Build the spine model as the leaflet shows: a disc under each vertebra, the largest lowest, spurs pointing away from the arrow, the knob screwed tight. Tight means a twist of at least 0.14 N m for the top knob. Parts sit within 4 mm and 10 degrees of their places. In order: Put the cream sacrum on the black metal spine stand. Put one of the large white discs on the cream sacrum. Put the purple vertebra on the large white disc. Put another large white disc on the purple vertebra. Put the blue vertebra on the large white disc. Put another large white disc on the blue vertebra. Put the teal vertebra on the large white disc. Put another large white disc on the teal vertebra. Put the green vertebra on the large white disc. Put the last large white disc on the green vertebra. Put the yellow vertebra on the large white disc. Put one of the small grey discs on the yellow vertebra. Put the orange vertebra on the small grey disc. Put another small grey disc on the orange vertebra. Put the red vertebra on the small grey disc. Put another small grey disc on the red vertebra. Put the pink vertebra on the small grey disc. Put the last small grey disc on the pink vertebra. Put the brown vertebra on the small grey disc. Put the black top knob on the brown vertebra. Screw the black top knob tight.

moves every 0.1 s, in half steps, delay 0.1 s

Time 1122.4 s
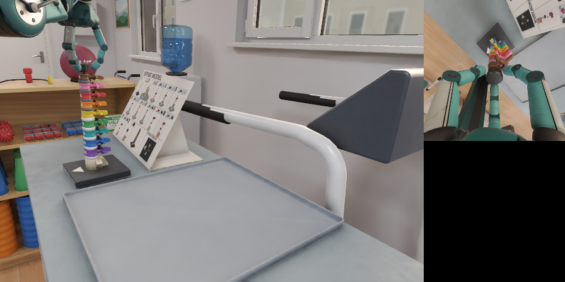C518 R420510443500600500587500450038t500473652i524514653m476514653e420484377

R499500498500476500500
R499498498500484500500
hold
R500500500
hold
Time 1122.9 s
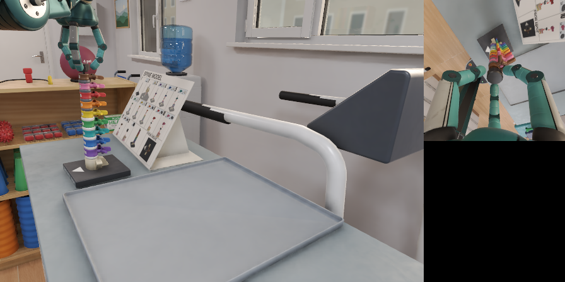C518 R420510442500600500594500465038t500473652i524514653m476514653e421482379

hold
Rt500505500i495497500m505497500
hold
Rt500505500m505497500
Rt500505500m505497500
Rt500501500i498499499m502499499
Rt500504498i493496497m506497497
R500500500500502500500
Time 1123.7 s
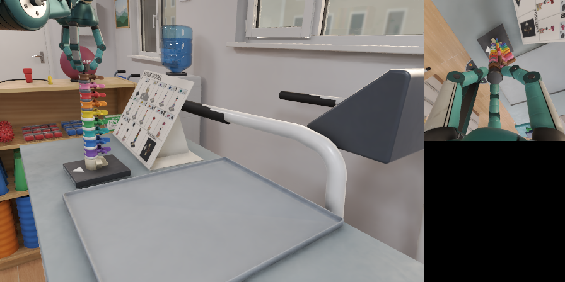C518 R420510443500600500593500464029t500478653i521512653m481511654e421481379

R500500500500506500500i494497498m505497498
R500500500500514500500t500503499
R500500500500522500500
R500500500500528500500
R500500500500530500500
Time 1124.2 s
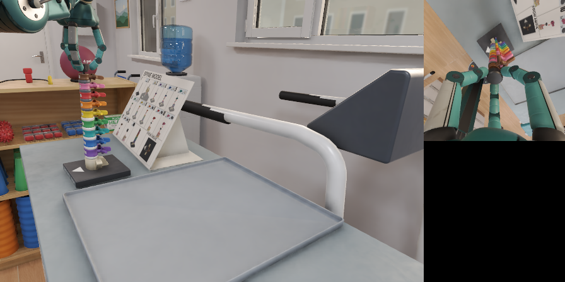C518 R420510443500600500590500456028t500478652i520511653m481511653e420483378

R499500498500530500500
R499500498500532500500
R500500500500532500500
R502500499500530500500
R501500497500530500500
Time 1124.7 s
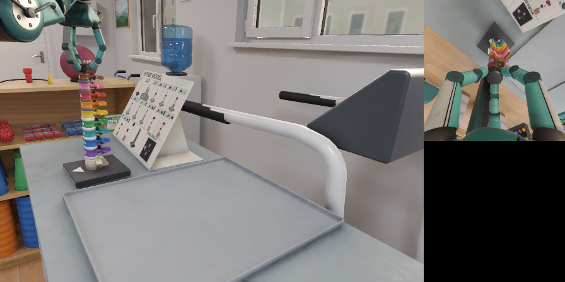C518 R420510443500600499574500432028t500478652i520511653m481511653e419486376

R500500500500530500500
R500500500500530500500
R499500498502530499500
R499500498502532499500
R500500500500532500500
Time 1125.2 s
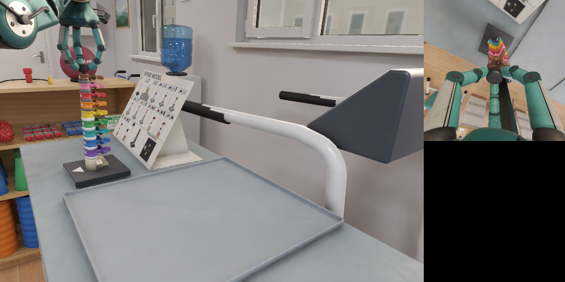C518 R420510442500600500552500415028t500477653i520511653m482511653e417489374

R502500499499530498500
R502500499499530498500
R500500500500530500500
R502500499500530500500
R502500499500526500500
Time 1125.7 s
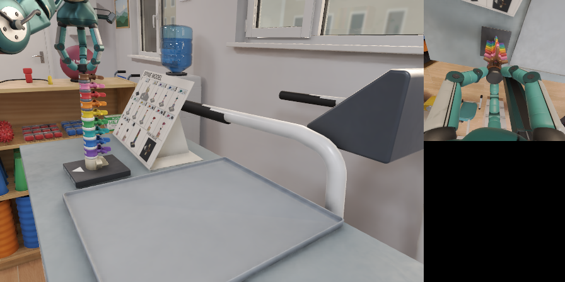C518 R420510443500600500526500404027t500478653i519511653m482511653e414491373

R502500499500520500500
R501500497500510500500
hold
Ri496497498m504497498
hold
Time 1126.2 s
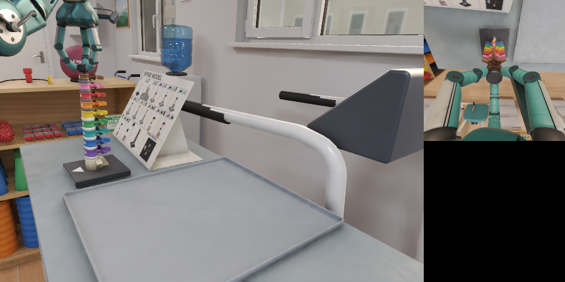C518 R420510443499600500512500401028t500477653i519511653m481511653e413492372

Rt500505498i496496498m504497498
Rt500502499i498498499m502498499
Rt500501500i500500501m500500501
Rt500499500i501501500m499500500
Rt500498500i502501500m498501500
R500500500t500498499i502501499
Rt500497500i503502500m497502500
Rt500496500i503502500m497502500
Rt500498500m497502500
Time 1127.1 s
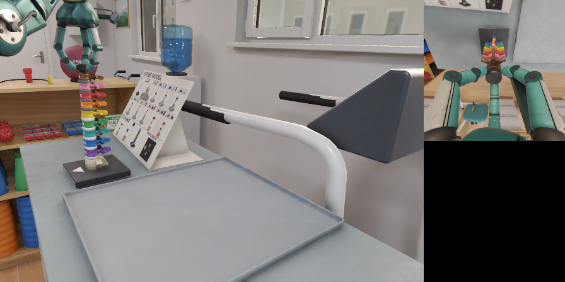C518 R420511442500600500512500401033t500474652i522512653m479512653e413492373

hold
hold
R500500500500496500500
R500500500500490500500
R502500499500480500500
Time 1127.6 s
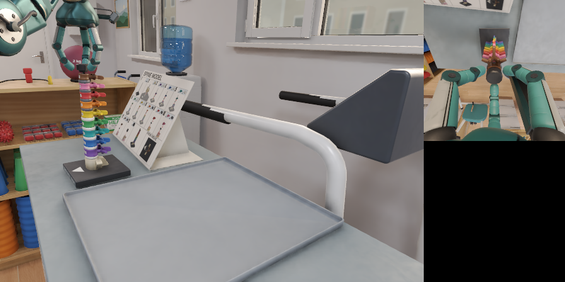C518 R420511442500600500514500401039t500472652i524514653m476514653e413492373

R500500500500470500500
R500498500500464500500
R500498500500464500500
R502500499500464500500
R500500500500462500500
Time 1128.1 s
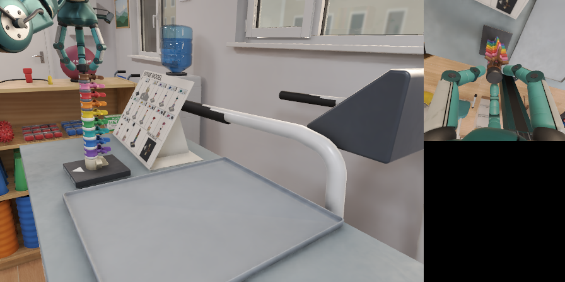C518 R420510442500600500541500409039t500472652i524514653m476514653e415490373

R500500500500462500500
R500500500500464500500
R500500500501464502500
R500500500501464502500
R502500499498464501500
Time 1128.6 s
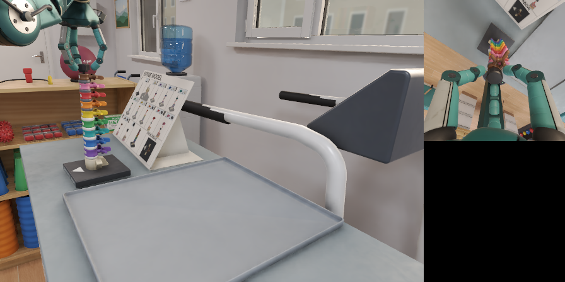C518 R420510443500600500570500428039t500472652i524514653m476514653e418488375

R502500499500464500500
R500498500500462500500
R500500500500462500500
R500498500500468500500
R499500498498476501500
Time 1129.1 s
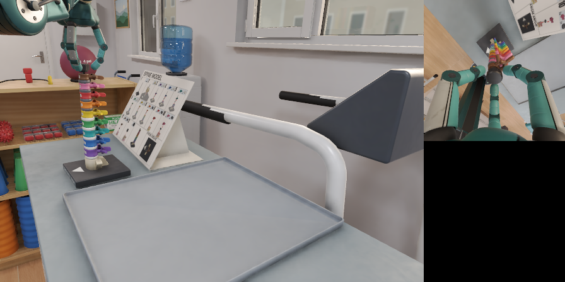C518 R420510443500600500590500456039t500472652i524514653m476514653e420483378

R500500500500484500500
hold
hold
hold
Rt500505500i495497500m506497500
hold
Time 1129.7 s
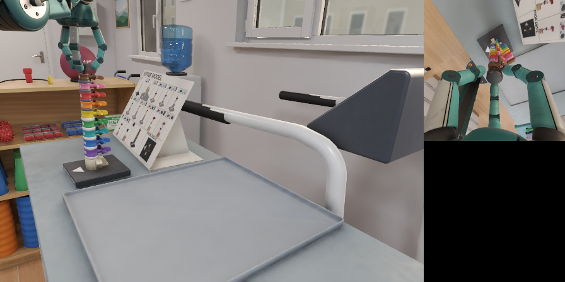C518 R420510442500600500593500464038t500472652i524514653m476514653e421482379

Rt500505500m506497499
Rt500505500i495497499m506497499
Rt500501500i497499499m503498499
Rt500504498i493496497m507496497
R500500500500502500500
R500500500500506500500
R500498500500514500500
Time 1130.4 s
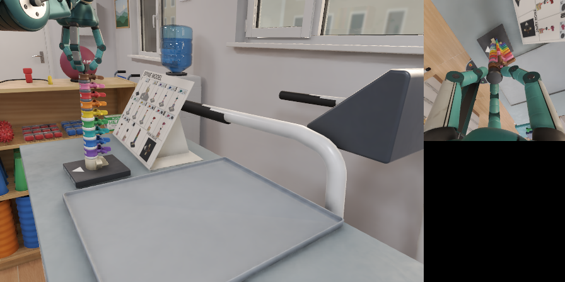C518 R420511442500600500593500464027t500477652i519511653m482511653e421482379

R500498500500522500500
R500500500500528500500
R500500500500530500500
R499498498500530500500
R500498500500530500500
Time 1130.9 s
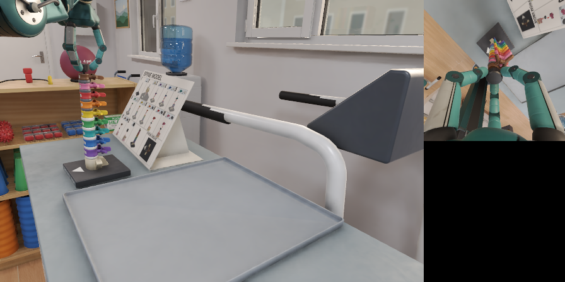C518 R420511442500600500584500446027t500477652i519511653m482511653e420485377

R500500500500532500500
R499500498500532500500
R499498498500530500500
R500498500500530500500
R500500500500530500500
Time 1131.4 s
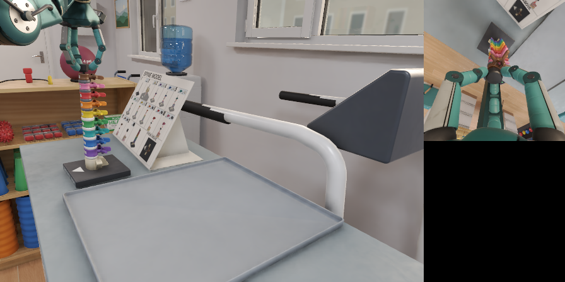C518 R420511442500600500566500425027t500477652i519511653m482510653e418488375

R500498500502530499500
R501498497500532500500
R502500499500532500500
R500500500499530498500
R499498498499530498500
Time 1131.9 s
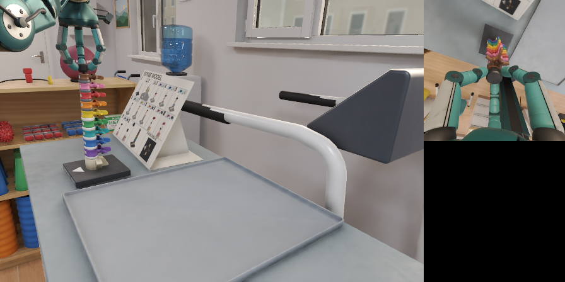C518 R420511442499600500542500409027t500477652i519511653m482511653e416490373

R501498497500530500500
R502500499500530500500
R502500499500526500500
R501498497502518499500
R501498497502510499500
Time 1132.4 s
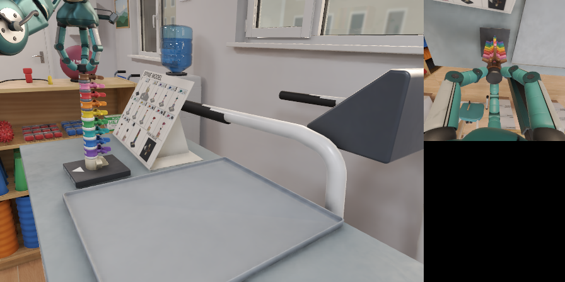C518 R420511442499600500517500401027t500477652i519511653m482510653e413492373

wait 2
Ri496497498m504497498
Rt500501500i499499500m501499500
Rt500499500i501500500m499500500
Ri501501500m499501500
Rt500498500i502501500m498501500
R500500500t500498500i502501500m498501500
Rt500497500i503502500m497502500
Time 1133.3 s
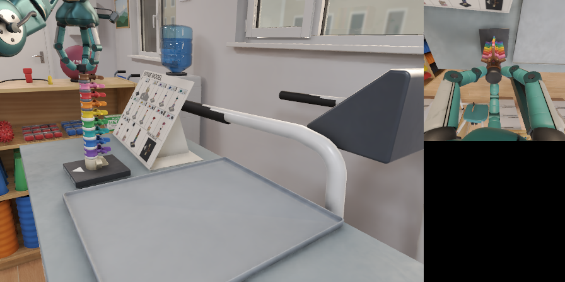C518 R420510442500600500512500401032t500475653i521512653m480512653e413492372

Ri503502500
R500500500t500499500m497502500
hold
hold
R500500500500494500500
R500500500500484500500
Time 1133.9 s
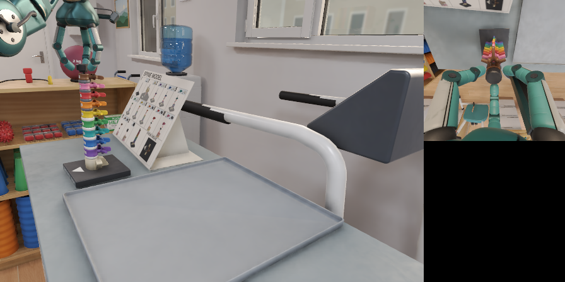C518 R420510442500600500512500401038t500472653i524514653m476514653e413492372

R500500500500474500500
R500500500500468500500
R500500500500464500500
R500500500500462500500
R500498500500462500500
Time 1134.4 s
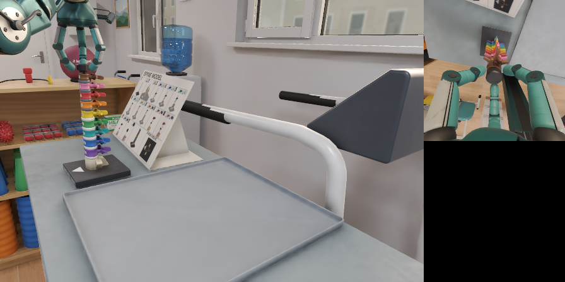C518 R420511442500600500535500406039t500472653i524514653m476514653e415491373

R500498500500464500500
R502500499498464501500
R500500500498464501500
R500500500500462500500
R500500500500462500500
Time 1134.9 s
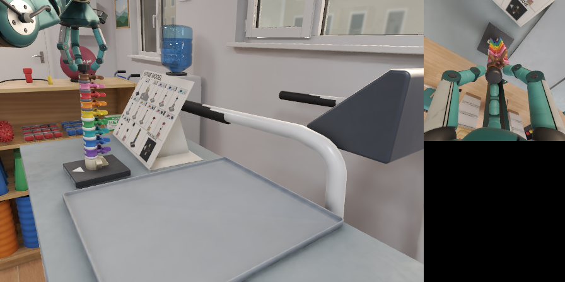C518 R420510442500600500564500424039t500472653i524514653m476514653e418488375

R500500500501464502500
R500500500501464502500
R500500500500464500500
R500498500500464500500
R500500500500470500500
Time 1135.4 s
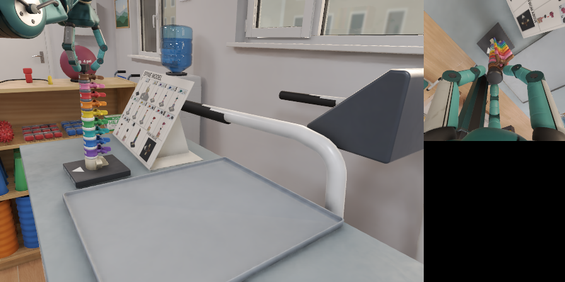C518 R420511442500600500586500450039t500472653i524514653m476514653e420484377

R502500499498480501500
R500498500500490500500
R500498500500496500500
hold
hold
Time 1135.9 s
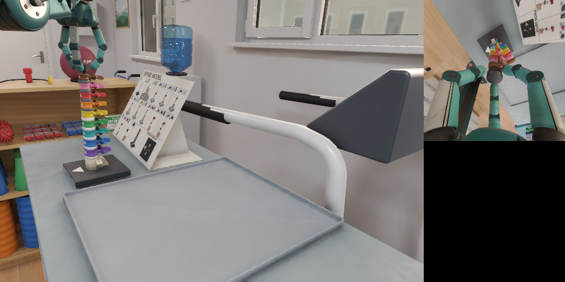C518 R420510442500600500594500465039t500472653i524514653m476514653e421482379

Rt500503500i497498500m504498500
Rt500506500i495497500m506497500
hold
Rt500506500i495497500m506497500
Rt500501499i499499499m506497499
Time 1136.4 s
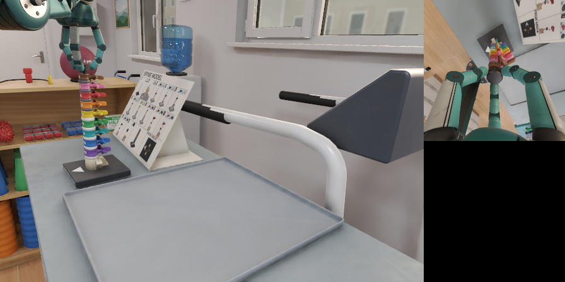C518 R420510443500600500594500465029t500477653i520512653m480511653e421481379

Rt500503499i495497498m505497498
Rt500505497i492496496m507496496
R500502500500504500500t500505498i494496497m505497497
R500500500500510500500i495497498
R500500500500518500500t500504499
R500500500500526500500
R500500500500530500500
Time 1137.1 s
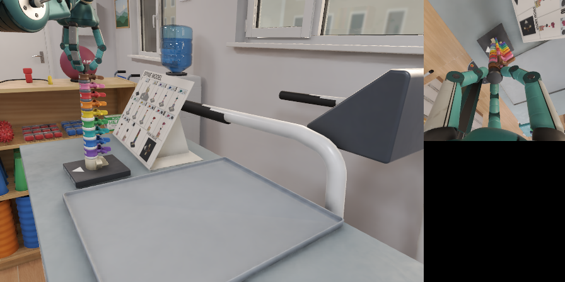C518 R420511443500600500591500458027t500478652i520511653m482511653e420483378

R500500500500532500500
R500500500500532500500
R500500500500530500500
R502500499500530500500
R502500499500530500500
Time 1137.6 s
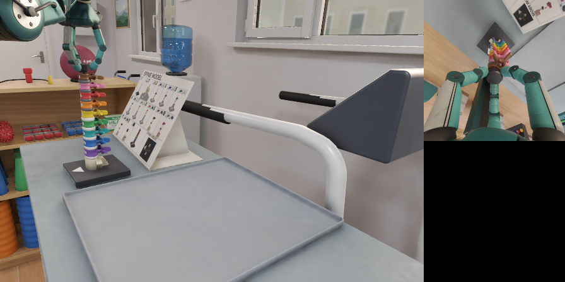C518 R420511443500600499576500435027t500478653i520511653m482511653e419486376

R499500498500530500500
R499500498500532500500
R501500497499532498500
R501500497499530498500
R501500497500530500500
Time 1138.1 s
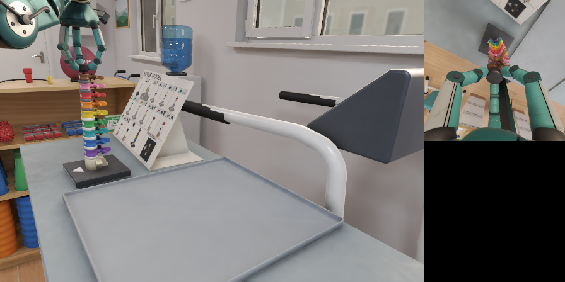C518 R420511442499600499554500416027t500478653i520511653m482511653e417489374

R501500497500530500500i495496498
R501500497500530500500t500505498i494496498
R501500497500532500500
R501500497499532498500i494496497m506496497
R501500497499530498500i495496497
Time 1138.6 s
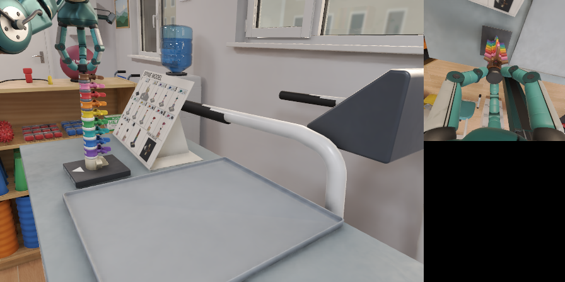C518 R420511442499600500529500404027t500478653i519511653m482511653e415491373

R502500499500522500500i495496497
R502498499500514500500
Ri495496498
Rt500504498i496497498m504497498
Ri496496498m504497498
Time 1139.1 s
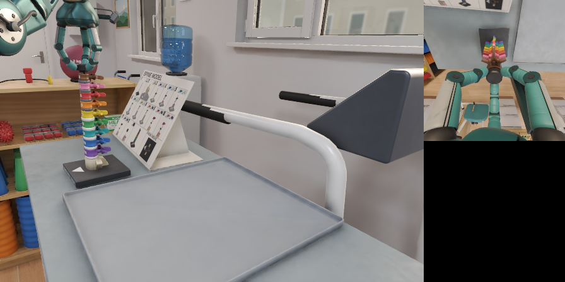C518 R420511443499600500512500401027t500478653i519511652m482511653e413492373

R501500497t500505498i496496498m505496498
Rt500503499i497497499m503498499
Rt500501500i499499500m501499500
Rt500499500i501500500m499500500
Rt500499500i501501500m499501500
Rt500498500i502501500m498501500
Rt500498500i503501500m498501500
Rt500497500i503502500m497502500
hold
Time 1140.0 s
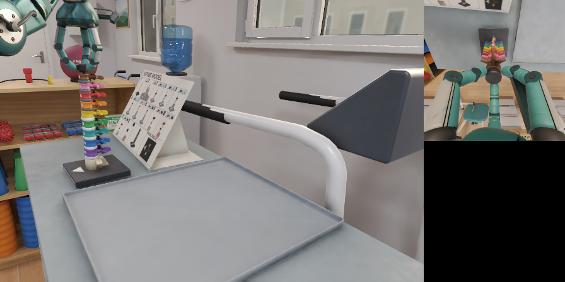C518 R420511442500600499512500401033t500474653i522513653m479512653e413492373

Rm497502500
hold
hold
R500498500500492500500
R500498500500484500500
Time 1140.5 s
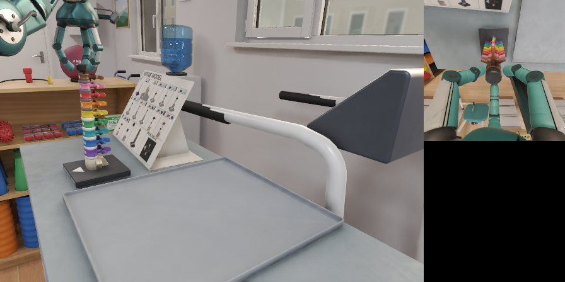C518 R420511442500600500512500401038t500472653i523514653m476514653e413492373

R502500499502474499500
R500500500500468500500
R500500500500464500500
R500500500500462500500
R500500500501462502500
